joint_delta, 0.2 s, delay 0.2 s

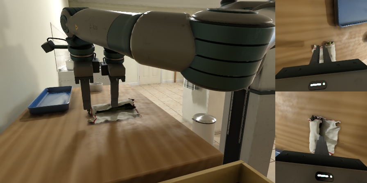R joints 94 -12 -98 73 -88 97 -107, 567 147 43, 6 -25 -97, -18 95 -26, 0. L joints 75 44 -67 96 90 -85 -119, 656 201 64, 7 -34 -94, 18 -92 35, 13. Torso joints 675. Base. Camera 539 742 235, -10 -96 -24, -99 11 -2

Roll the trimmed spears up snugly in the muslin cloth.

R491501494502493493502500 L500500500500500500500500 B500500500
